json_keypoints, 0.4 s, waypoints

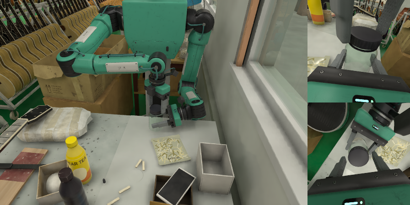R 484 50 124, 1 -1 -100, 64 77 0, 72. L 487 38 46, 18 -95 -24, -98 -19 1, 66. Camera 1213 120 648, -82 -9 -57, -11 99 0
{"right": {"points": [482.9, 50.9, 244.1, 454.0, 14.7, 124.2, 513.1, 85.2, 124.0]}, "left": {"points": [464.4, 152.1, 75.3, 444.1, 29.5, 46.3, 529.0, 46.1, 45.6]}}

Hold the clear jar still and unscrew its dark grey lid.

{"right": {"points": [483.7, 50.8, 237.3, 470.3, 32.9, 117.3, 498.6, 66.7, 117.2]}, "left": {"points": [464.1, 152.0, 74.9, 448.6, 30.5, 45.8, 523.7, 45.2, 45.1]}}
